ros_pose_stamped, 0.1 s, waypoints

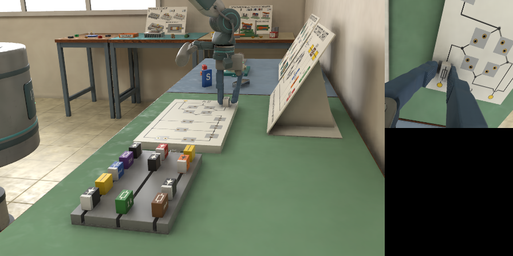R 735 29 39, -1 1 -100, -84 54 2, 26. Base. Camera 221 -1076 356, 33 89 -32, 94 -35 -2
pose: {position: {x: 0.7351, y: 0.0287, z: 0.0385}, orientation: {x: 0.479, y: -0.878, z: -0.006, w: 0.005}}
gripper: {position: 0.0257}
base: {forward: 0.0000, left: 0.0000, turn_left: 0.000}

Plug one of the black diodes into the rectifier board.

pose: {position: {x: 0.7343, y: 0.0292, z: 0.0417}, orientation: {x: 0.479, y: -0.878, z: -0.007, w: 0.005}}
base: {forward: 0.0001, left: 0.0002, turn_left: 0.000}
